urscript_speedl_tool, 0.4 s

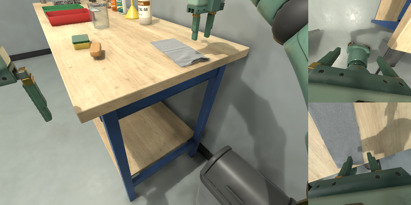R 166 164 556, 4 100 1, 90 -4 44, 44. L -245 191 156, 7 99 -10, 83 0 56, 110. Camera 1135, 0 65 76, 100 0 0

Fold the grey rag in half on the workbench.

speedl(in_tool([-0.011, -0.004, 0.052, 0.00, -0.01, 0.05]), a=5) # right
rq_move(152) # right
speedl(in_tool([0.000, 0.000, 0.000, 0.00, 0.00, 0.00]), a=5) # left
rq_move(0) # left
